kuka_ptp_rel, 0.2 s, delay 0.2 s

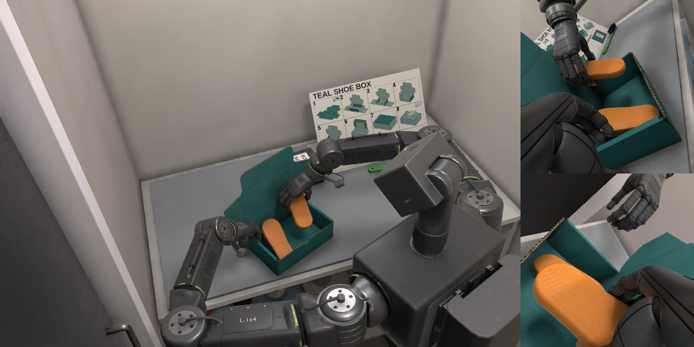R joints 81 37 -83 100 85 -52 -23, 532 -29 143, 21 -1 -98, 16 99 3, 51, tips 13 9 104, 17 72 106, 3 72 105, -11 72 102, -24 72 92. L joints 86 64 -91 110 109 -49 -35, 480 176 148, 3 -8 -100, -31 95 -9, 39, tips 12 -13 104, 17 -66 105, 3 -65 105, -10 -66 102, -23 -68 92. Torso joints 728. Base. Camera -301 579 1203, 64 -38 -67, -57 -81 -9

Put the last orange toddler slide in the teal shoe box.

R: PTP_REL {A1 -2.14, A2 -0.24, A3 -0.56, A4 -0.98, A5 -0.55, A6 1.42, A7 -2.33}
R: GRIP(36.1)
R: SET_thumb({thumb_x 0.5, thumb_y 2.4, thumb_z -0.8})
R: SET_middle({middle_x -0.1, middle_y -1.0, middle_z -0.2})
L: GRIP(39.1)
